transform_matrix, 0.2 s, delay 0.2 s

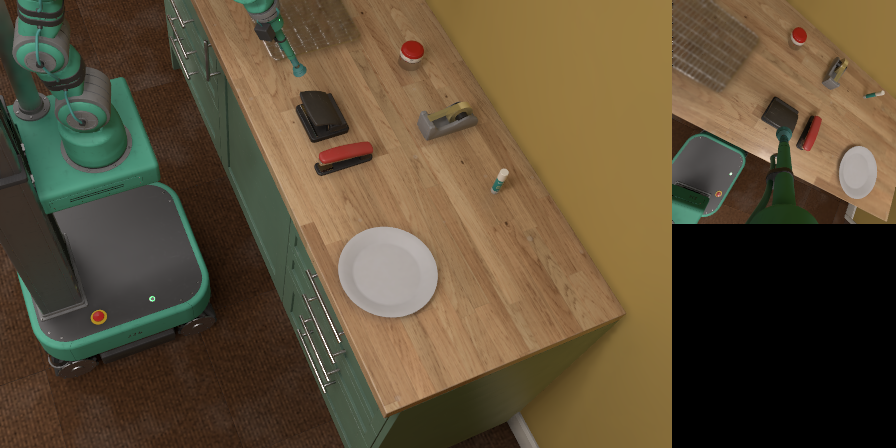R 533 -146 1111, 37 -12 -92, 61 -72 34, 40. Camera 9 -1203 2485, 28 42 -87, 91 -40 10
matrix: 0.703 0.606 0.372 0.533 0.684 -0.720 -0.120 -0.146 0.195 0.339 -0.921 1.111; gripper: 0.040

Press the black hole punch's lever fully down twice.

done
